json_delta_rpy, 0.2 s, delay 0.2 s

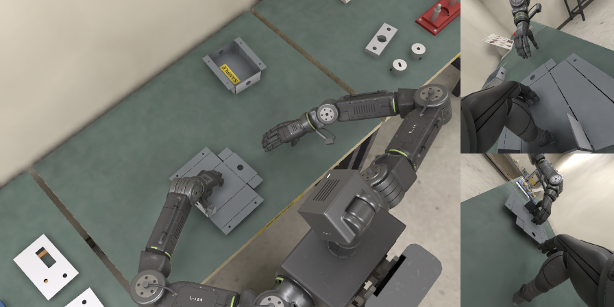R 412 -265 889, 27 18 -94, 44 85 29, 81, tips 18 -8 104, 18 90 104, 3 91 105, -10 90 102, -24 88 86. L 469 -9 884, 1 -1 -100, -9 100 -1, 60, tips 13 -2 104, 18 -75 106, 4 -74 105, -10 -76 102, -23 -78 91. Base. Camera -41 461 2469, 31 -34 -89, -75 -66 -1

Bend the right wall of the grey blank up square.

{"right": {"grip": 0.33, "thumb": {"thumb_x": -16.7, "thumb_y": 33.0, "thumb_z": -20.4}, "index": {"index_x": 0.7, "index_y": 3.1, "index_z": -4.2}, "middle": {"middle_x": 0.9, "middle_y": 8.4, "middle_z": -6.9}, "ring": {"ring_x": -1.9, "ring_y": 12.1, "ring_z": -8.7}, "little": {"little_x": -5.3, "little_y": 7.4, "little_z": -7.4}}, "left": {"grip": 0.72, "thumb": {"thumb_x": 0.7, "thumb_y": -1.9, "thumb_z": 0.7}}}
